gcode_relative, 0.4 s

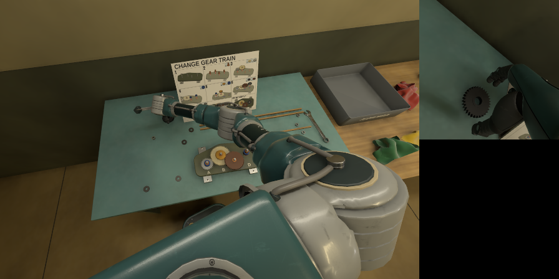R 668 -40 900, -1 0 -100, 97 -25 -1, 82, tips 15 -1 125, 24 95 126, 6 96 125, -10 40 66, -21 39 59. Base. Camera 112 -29 1615, 40 -19 -90, -43 -90 0

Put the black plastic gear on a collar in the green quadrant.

G91 G1 X3.1 Y-1.4 Z-10.2 A0.0 B0.0 C0.0 S81.9
